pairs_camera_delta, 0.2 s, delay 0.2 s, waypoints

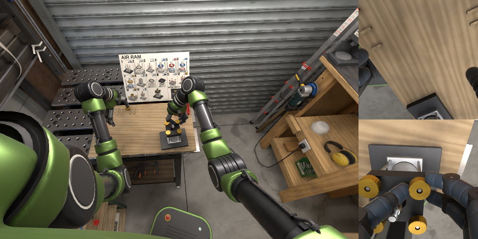R -10 10 838, 0 55 83, 95 -26 17, 16, tips 0 -17 145, 12 16 147, -12 15 147. L -302 -28 830, 0 56 83, 45 -74 50, 110, tips 0 64 145, 12 -63 147, -12 -63 147. Base. Camera 859, 0 -56 -83

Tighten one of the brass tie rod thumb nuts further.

R: position x=+0 y=+0 z=+0 rotation rx=+0.0 ry=+8.4 rz=+12.3 grip=-16 thumb thumb_x=+0 thumb_y=+26 thumb_z=-12 index index_x=+0 index_y=-20 index_z=-9 middle middle_x=+0 middle_y=-19 middle_z=-8 | L: position x=+1 y=+0 z=+0 rotation rx=+0.2 ry=+0.1 rz=+0.0 thumb thumb_x=+0 thumb_y=+0 thumb_z=+0 index index_x=+0 index_y=+0 index_z=+0 middle middle_x=+0 middle_y=+0 middle_z=+0 | base forward=+0 left=+0 turn_left=+0.0
